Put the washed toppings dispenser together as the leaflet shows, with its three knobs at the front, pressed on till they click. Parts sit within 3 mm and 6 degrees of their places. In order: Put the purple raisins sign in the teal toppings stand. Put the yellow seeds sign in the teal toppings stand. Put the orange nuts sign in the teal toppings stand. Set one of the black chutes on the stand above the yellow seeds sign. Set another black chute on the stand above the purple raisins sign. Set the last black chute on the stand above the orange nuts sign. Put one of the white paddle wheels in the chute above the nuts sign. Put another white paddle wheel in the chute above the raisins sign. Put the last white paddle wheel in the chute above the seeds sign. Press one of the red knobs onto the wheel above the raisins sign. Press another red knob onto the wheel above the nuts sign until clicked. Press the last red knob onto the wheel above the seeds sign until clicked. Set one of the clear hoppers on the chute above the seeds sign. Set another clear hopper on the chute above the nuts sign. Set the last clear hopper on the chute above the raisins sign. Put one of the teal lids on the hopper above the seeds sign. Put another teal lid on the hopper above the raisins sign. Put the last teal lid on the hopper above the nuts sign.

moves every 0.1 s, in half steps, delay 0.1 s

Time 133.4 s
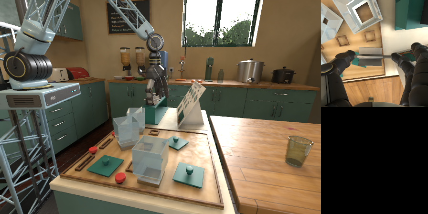C517 R492545450501600502538498592088t500440676i530595676m500552678r470595676e406399433

R504490590500462500500e508506529
R504488590500462500500e508506531
R504488590500462500500
R504490588502462500500
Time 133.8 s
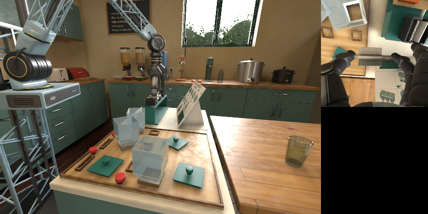C517 R493542470501600502508498600088t500440676i530595676m500552678r470595676e408401440

R504490590502462500500
R504490590500460500500
R504490590500460500500
R503490592500462498500
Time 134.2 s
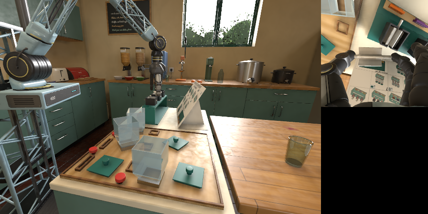C517 R494541486500600502484498599088t500440676i530595676m500552678r470595676e410403443

R504488590502462498500
R502490590502462500500
R504490588500462500500
R504490590500462500500
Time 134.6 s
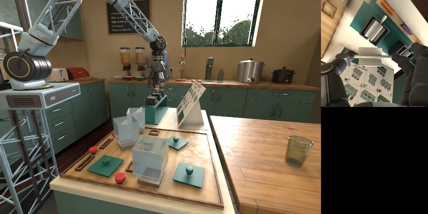C517 R494538504499600503458497591088t500440676i530595676m500552678r470595676e414406448

R503490592500460498500
R504490590502460498500
R504490590500462500500
R504488590500462500500
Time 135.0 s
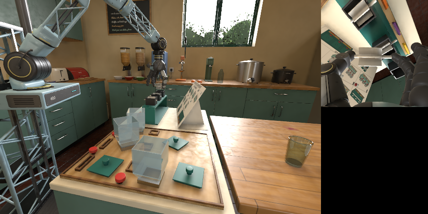C517 R495536523499600502434498575088t500440676i530595676m500552678r470595676e419411455

R504490590500462500500
R502490590502462498500
R504490590502462498500
R504490590500462498500
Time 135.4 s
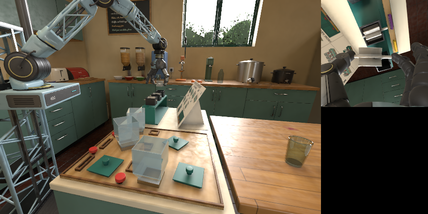C517 R495534541498600502417497555088t500440676i530595676m500552678r470595676e424418463

R504494588500462500500
R502516578500466500500
R501542566500472500500
R501564538500484498500
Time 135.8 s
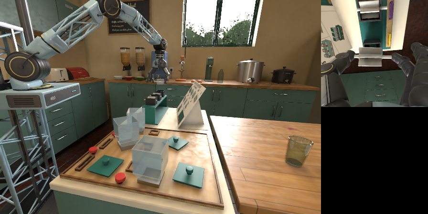C517 R496534559498600501405497531088t500440676i530595676m500552678r470595676e429427472

R501564514
R500542498502498498500
hold
hold
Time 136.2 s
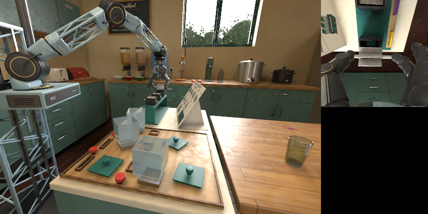C517 R496545563498600501403498524088t500440676i530595676m500552678r470595676e433433477

hold
hold
R500502498500500502500
R500506496
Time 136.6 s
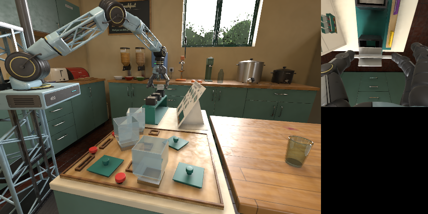C517 R496545564498600502403498524088t500440676i530595676m500552678r470595676e433433476

R500510496500502502500
R500512498
R500516500
R500520500
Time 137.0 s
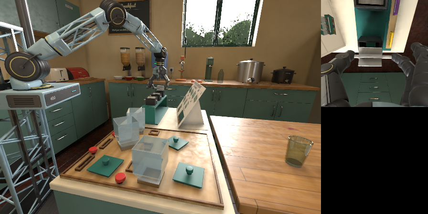C517 R496548563497600502403497525088t500440676i530595676m500552678r470595676e434434476

R500520498
R500518498
R500516500
R500516500
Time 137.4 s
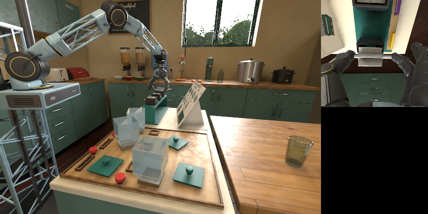C517 R497552563497600502403497525088t500440676i530595676m500552678r470595676e435436477

R498518500
R498518500
R500518500
R500518500
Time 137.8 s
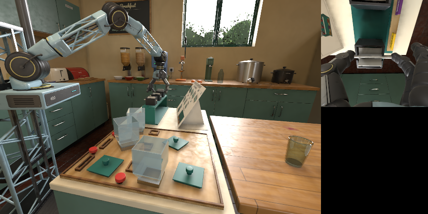C517 R496555563497600502403497524088t500440676i530595676m500552678r470595676e436437478

R500514498
R500510498
hold
hold
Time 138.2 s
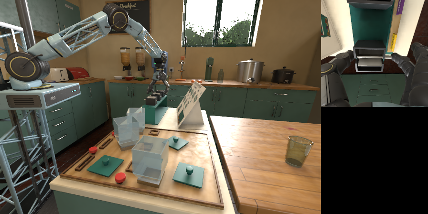C517 R496558563497600502403497524088t500440676i530595676m500552678r470595676e436439478

hold
Rt500507500m500490499
Rt500502500m500497500
Rt500499500m500501500
hold
Rt500499500
Rt500499500m500501500
Rt500497501m500503500
Rt500495501m500504500
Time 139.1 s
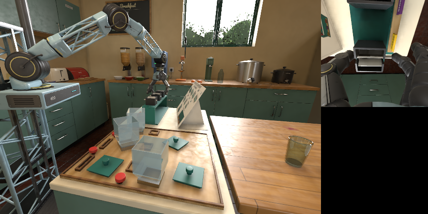C517 R497558563497600502403497524092t500439676i530595676m500554678r470595676e437439478

Rt500495501i500505497m500504500r500505497
Rt500492500i500517491m500506500r500516491
Rt500492499i500520489m500508500r500520488
Ri500519488m500508500r500519488
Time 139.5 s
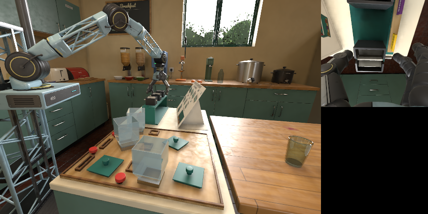C517 R497558563497600502403497524102t500433677i530601673m500558678r470600673e436439478

Ri500512491r500512492
Ri500508493r500509494
Rt500500499i500506494r500507495
Rt500502500i500504496
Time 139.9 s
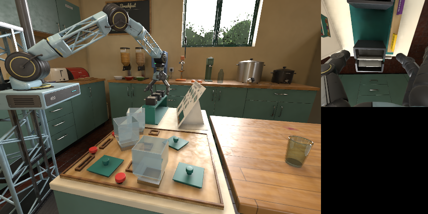C517 R497558563497600502403497524116t500426676i530620661m500566678r470620661e436439478

R500484500i500503497m500497500r500502498
R500458500t500505500m500494500
R498424498t500508500m500490500
R496402494t500511500m500489500
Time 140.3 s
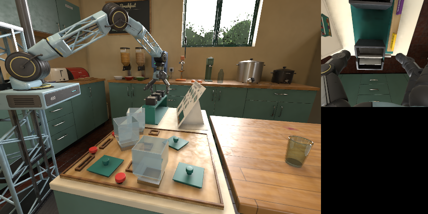C517 R497555563497600502403497525112t500428676i530624657m500563678r470622659e436437477

R488404475t500511500m500489500
R474428442498502502500t500509500m500489500
R464462413496504504500t500507500m500488500
R457488399496506504500t500507500m500488500
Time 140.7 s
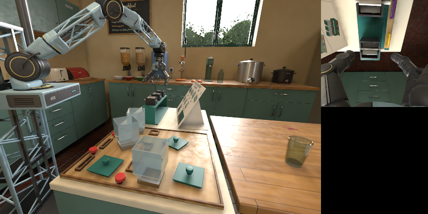C517 R494537558497600501403497525087t500440676i530624657m500550678r470622659e430427471

R455504397498506504500t500508500m500489500
R453508392498506504500t500509500m500495500
R453508392496506504500t500510500m500496500
R453510392496506504500t500511500
